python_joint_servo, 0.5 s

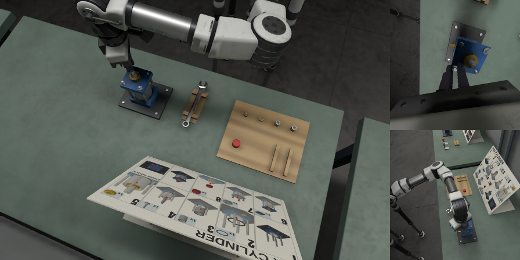R joints -20 97 77 102 80 102 160, 661 -252 143, 0 0 -100, 89 45 0, 12. Torso joints 604. Base. Camera 970 97 747, -29 -16 -94, -35 94 -5
arm.servo_j([-0.357, 1.697, 1.337, 1.776, 1.393, 1.774, 2.789])
arm.gripper.move(0.012)
torso.move(0.604)
base.move(0.000, 0.000, 0.000)

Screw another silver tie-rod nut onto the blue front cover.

arm.servo_j([-0.353, 1.697, 1.338, 1.770, 1.394, 1.774, 2.790])
arm.gripper.move(0.027)
